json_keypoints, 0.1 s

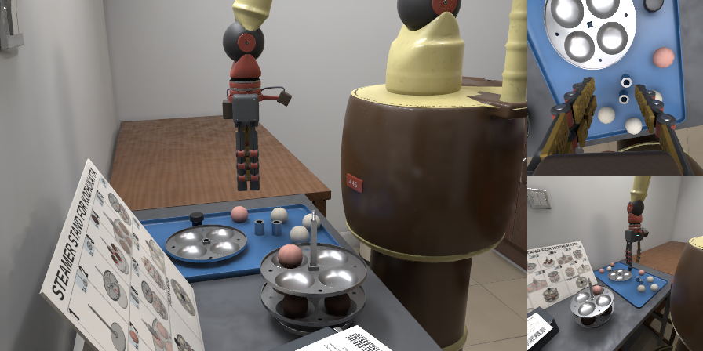R 428 -60 148, 0 1 -100, -37 -93 -1, 54. Camera 799 912 490, -37 -88 -31, -92 39 -2
{"arm": {"points": [427.9, -61.3, 268.2, 441.7, -25.4, 148.7, 414.5, -93.8, 147.7]}}

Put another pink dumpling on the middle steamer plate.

{"arm": {"points": [422.4, -112.1, 249.7, 435.7, -77.6, 129.7, 409.5, -146.4, 129.6]}}
